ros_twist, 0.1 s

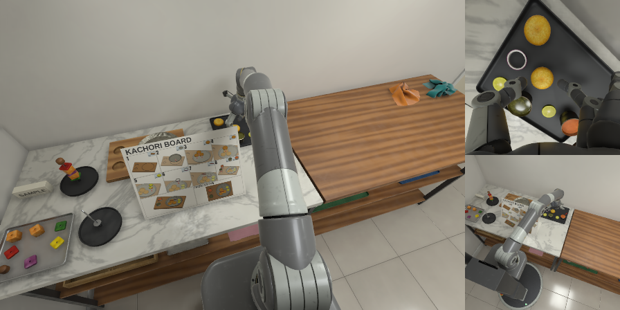R 830 -120 59, 15 12 -98, 59 -81 -1, 59, tips 0 -43 176, 30 125 157, 0 40 178, -30 120 161. Base. Camera 14 135 827, 61 -18 -77, -28 -96 0

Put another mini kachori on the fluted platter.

twist: {linear: {x: -0.001, y: 0.000, z: -0.006}, angular: {x: 0.00, y: 0.00, z: 0.00}}
gripper: {position: 0.059}
thumb: {thumb_x: 0.000, thumb_y: 0.000, thumb_z: 0.000}
index: {index_x: 0.000, index_y: 0.000, index_z: 0.000}
middle: {middle_x: 0.000, middle_y: 0.000, middle_z: 0.000}
ring: {ring_x: 0.000, ring_y: -0.010, ring_z: 0.009}
cmd_vel: {linear: {x: 0.000, y: 0.000}, angular: {z: 0.00}}
